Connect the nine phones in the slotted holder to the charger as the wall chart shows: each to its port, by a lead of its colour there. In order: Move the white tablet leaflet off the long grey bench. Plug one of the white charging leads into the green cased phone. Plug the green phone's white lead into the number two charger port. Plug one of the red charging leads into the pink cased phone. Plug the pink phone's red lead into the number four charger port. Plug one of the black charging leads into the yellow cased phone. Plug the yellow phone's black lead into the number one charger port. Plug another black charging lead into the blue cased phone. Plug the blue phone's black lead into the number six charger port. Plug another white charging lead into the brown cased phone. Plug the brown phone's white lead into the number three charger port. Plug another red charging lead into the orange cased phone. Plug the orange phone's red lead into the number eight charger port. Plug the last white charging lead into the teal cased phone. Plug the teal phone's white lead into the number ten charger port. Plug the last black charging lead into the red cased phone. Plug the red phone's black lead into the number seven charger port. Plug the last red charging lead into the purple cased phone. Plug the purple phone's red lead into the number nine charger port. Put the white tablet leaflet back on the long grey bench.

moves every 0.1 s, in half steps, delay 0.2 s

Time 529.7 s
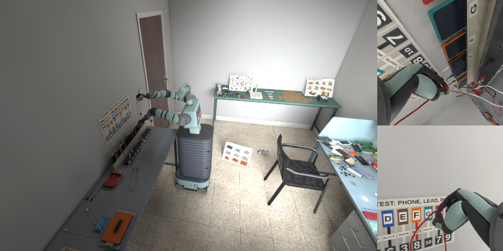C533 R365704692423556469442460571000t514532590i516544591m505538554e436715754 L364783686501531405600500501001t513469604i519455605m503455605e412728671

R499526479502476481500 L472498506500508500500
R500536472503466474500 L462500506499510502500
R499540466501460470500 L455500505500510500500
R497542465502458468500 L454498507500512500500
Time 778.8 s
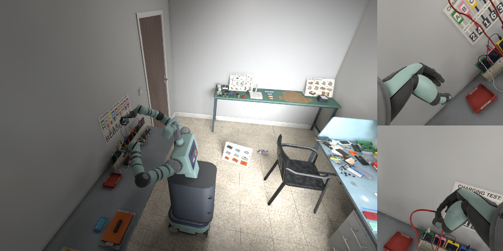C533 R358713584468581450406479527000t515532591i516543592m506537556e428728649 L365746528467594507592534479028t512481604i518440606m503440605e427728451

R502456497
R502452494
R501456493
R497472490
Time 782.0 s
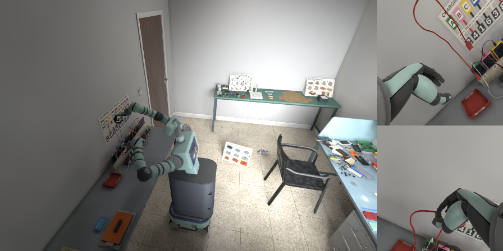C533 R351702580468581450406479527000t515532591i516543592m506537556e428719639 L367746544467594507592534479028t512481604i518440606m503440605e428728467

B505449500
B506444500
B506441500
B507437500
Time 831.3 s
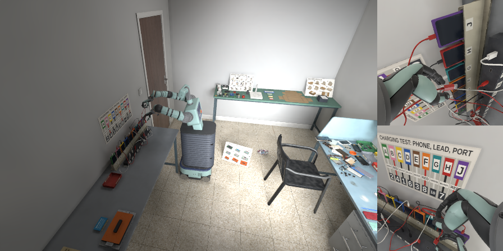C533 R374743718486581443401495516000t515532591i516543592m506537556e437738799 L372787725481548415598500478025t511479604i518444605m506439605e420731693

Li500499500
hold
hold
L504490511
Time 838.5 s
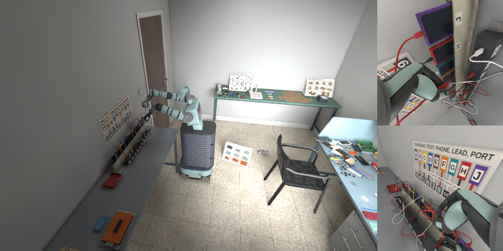C533 R376743719507581442402495480000t515532591i516543592m506537556e435743802 L373790725505543410599485499010t512472604i514449605m503450604e420732704

Li503498500
hold
hold
hold
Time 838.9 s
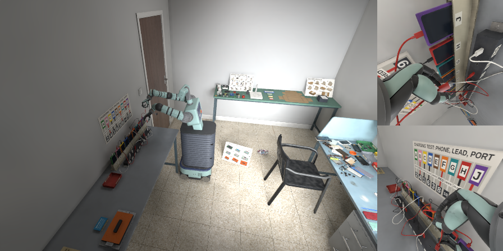C533 R376743719507581442402495480000t515532591i516543592m506537556e435743802 L373790725505543410599485499027t512480605i517441605m503441605e420732704

hold
hold
hold
hold
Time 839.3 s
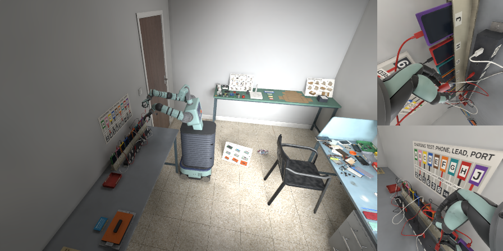C533 R376743719507581442402495480000t515532591i516543592m506537556e435743802 L373790725505543410599485499027t512480605i517441605m503441605e420732704

L502498501t500497500i500503500m500503500
Lt501493499m501502500
Lt500496500i500502500
L503496502t500495500i500505500m500505500
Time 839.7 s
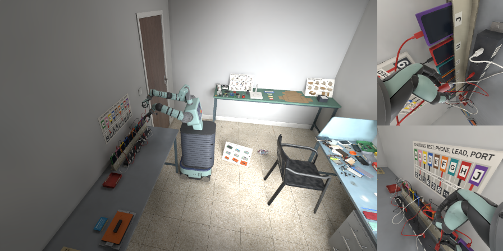C533 R376743719507581442402495480000t515532591i516543592m506537556e435743802 L373790726505543410599485499022t513478605i517443605m503443605e420732704

hold
Lt500495500i500505500m500505500
Lt500495500i500505500m500505500
Lt500495500i500505500m500505500
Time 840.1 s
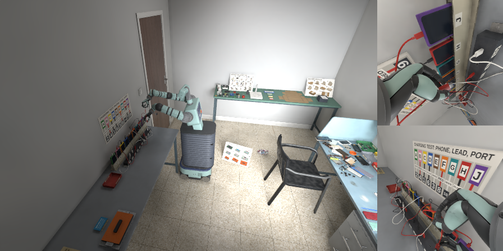C533 R376743719507581442402495480000t515532591i516543592m506537556e435743802 L373790726505543410599485499012t513473605i517448605m503448605e420732704

Lt500495500i500505500m500505500
Lt500499500i500506500m500505500
Lt500493497i500505498m500502498
Lt502483493i499509495m500504497
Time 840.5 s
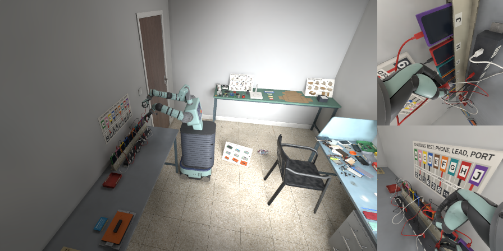C533 R376743719507581442402495480000t515532591i516543592m506537556e435743802 L373790726505543410599485499005t513470605i518452606m503452606e420732704

Lt503474488i499513493m500506496
Li499514494
Li500515494m501507497
Li500515493
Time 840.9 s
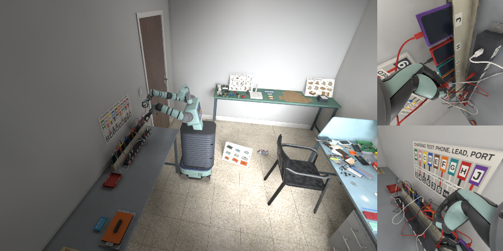C533 R376743719507581442402495480000t515532591i516543592m506537556e435743802 L373790726505543410599485499002t513467604i517452605m503452605e420732704

Lt502478490
Lm500508496
hold
R502500501500504500500 L501496496500502503500
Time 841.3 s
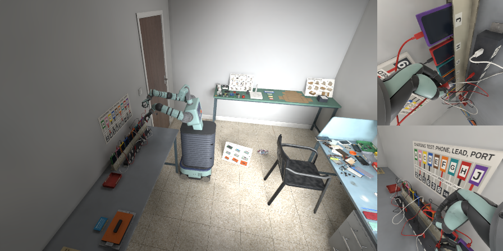C533 R376743719507581442402495480000t515532591i516543592m506537556e435743802 L373790726505543410599485499002t513468604i519453605m504452605e420732704

R496502499500514500500 L497496488501508508500
R490508497500526500500 L493498474502518514500
R485514496500536500500 L487498462504528521500
R482528496500540500500 L486510460505530522500
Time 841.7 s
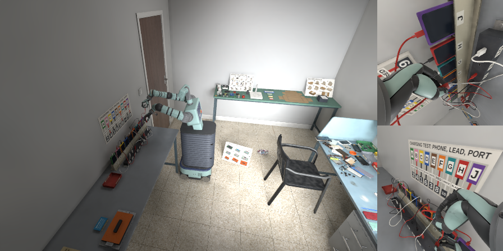C533 R374745719501581442401495491000t515532591i516543592m506537556e436743802 L372790723496544410599491492002t513468604i519453605m503452605e420732699

R485546496502534501500 L491530467503524518500
R488562498502522501500 L495552478501516511500
R495576503500510500500 L497570490501508506500
R500582503 L498580499
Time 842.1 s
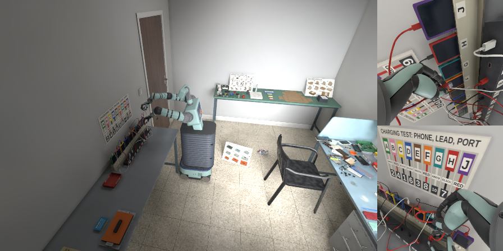C533 R370755717487581444401495515000t515532591i516543592m506537556e435745800 L368797716474545414596505473002t513468604i519453605m503452605e418736687

R503582502 L500582503t504477490
R504572501 L504572501
R504554501 L506554499
R504532501 L504532501
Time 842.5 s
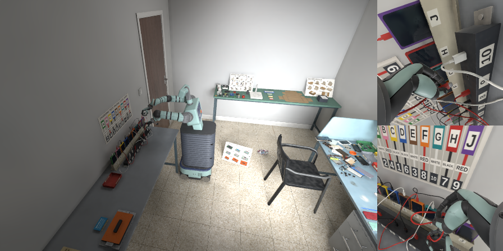C533 R370773718486581443402495516000t515532591i516543592m506537556e433756803 L367815715473544414596505473002t513468604i519453605m503452605e415748690

hold
R503500502
Re500496500 L503496500t503476489
hold
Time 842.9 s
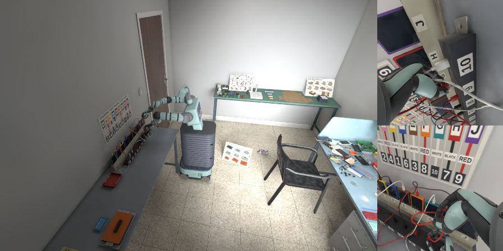C533 R370778717486581443401495516000t515532591i516543592m506537556e433758804 L368820715473544415596505473002t513468604i519453605m503452605e414751691

hold
hold
hold
L501498498501500506500t503473486i498517492m501510495
L500500497501500508500t504470483i497520490
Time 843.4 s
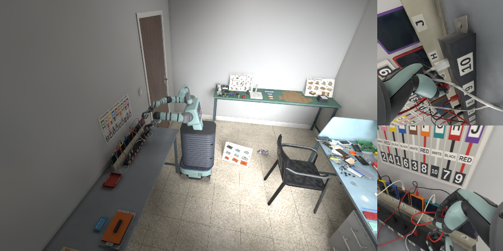C533 R370778718486581444401495516000t515532591i516543592m506537556e433758804 L368820715473545415596505473002t513468604i519453605m503452605e414751691

L501500498t505469483m501511495
L503498500
L503500500
L503504500
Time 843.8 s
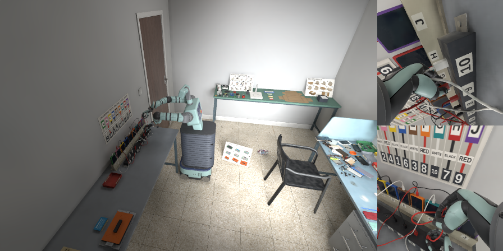C533 R370778718486581444401495516000t515532591i516543592m506537556e433758804 L367821715472544415596509473002t513467604i518453605m503452605e414752691

L504506501501500506500
L504506501501500508500
hold
hold
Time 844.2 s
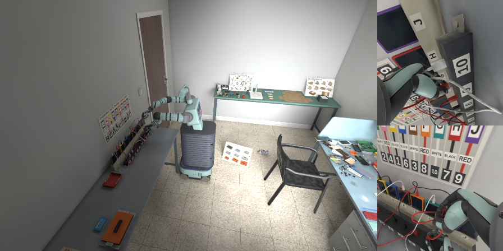C533 R370778718486581444401495516000t515532591i516543592m506537556e433758804 L367822715470544415595512473002t512467604i519453605m503452605e414753692

L501498498501500496500
L502492501499500492500
L502490501
L503488500
